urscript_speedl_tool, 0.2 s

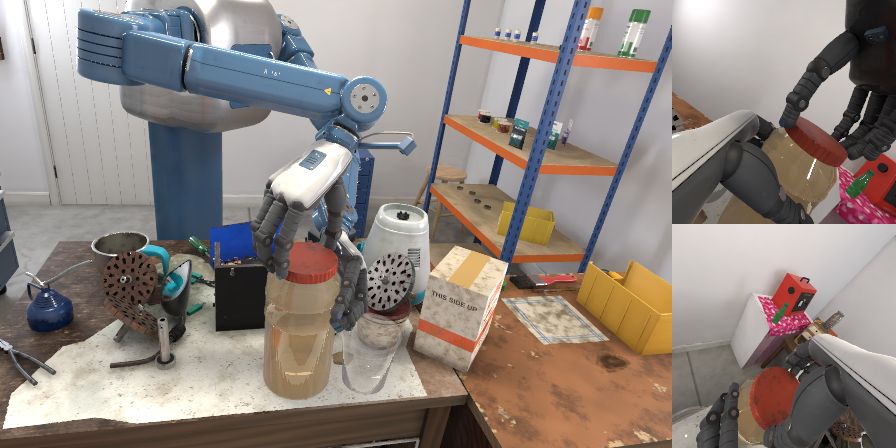R -12 392 692, 1 100 0, -70 0 -72, 104, tips 15 4 176, 30 129 178, 6 129 178, -17 124 173, -38 122 156. L -6 489 700, -56 35 -75, -77 13 63, 133, tips 22 12 176, 30 -146 177, 6 -138 179, -18 -134 172, -39 -135 152. Camera 1436, 4 43 90, 100 -10 0

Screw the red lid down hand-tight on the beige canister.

speedl(in_tool([0.000, 0.004, -0.003, 0.02, -0.03, 0.61]), a=5) # right
rq_move(88) # right
set_thumb([0.011, 0.002, -0.001]) # right
set_index([0.000, 0.000, 0.000]) # right
set_middle([0.000, 0.000, 0.000]) # right
set_ring([0.000, 0.000, 0.000]) # right
set_little([0.000, 0.000, 0.000]) # right
speedl(in_tool([0.000, 0.001, 0.001, 0.00, 0.00, 0.00]), a=5) # left
rq_move(34) # left
set_thumb([0.000, 0.000, 0.000]) # left
set_index([0.000, 0.000, 0.000]) # left
set_middle([0.000, 0.000, 0.000]) # left
set_ring([0.000, 0.000, 0.000]) # left
set_little([0.000, 0.000, 0.000]) # left
